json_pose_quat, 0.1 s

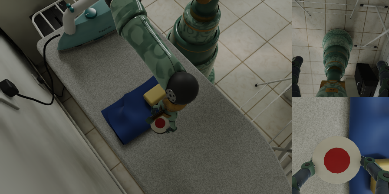R 297 -526 958, 0 -25 -97, -100 0 0, 39, tips 0 -30 96, 0 20 97. L 357 -26 1144, 0 0 -100, 0 -100 0, 83, tips 0 50 96, 0 -49 97. Camera 383 -651 1533, -27 23 -94, 63 77 1
{"right": {"position": [0.297, -0.526, 0.958], "rotation": [0.087, 0.703, -0.700, 0.088], "gripper": 0.039, "thumb": [0.000, -0.030, 0.096], "index": [0.000, 0.020, 0.097]}, "left": {"position": [0.357, -0.026, 1.144], "rotation": [0.001, -1.000, 0.000, 0.001], "gripper": 0.083, "thumb": [0.000, 0.050, 0.096], "index": [0.000, -0.049, 0.097]}}

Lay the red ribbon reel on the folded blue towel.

{"right": {"position": [0.249, -0.537, 0.957], "rotation": [0.087, 0.703, -0.700, 0.087], "gripper": 0.025, "thumb": [0.000, -0.019, 0.095], "index": [0.000, 0.003, 0.091]}, "left": {"position": [0.357, -0.025, 1.144]}}
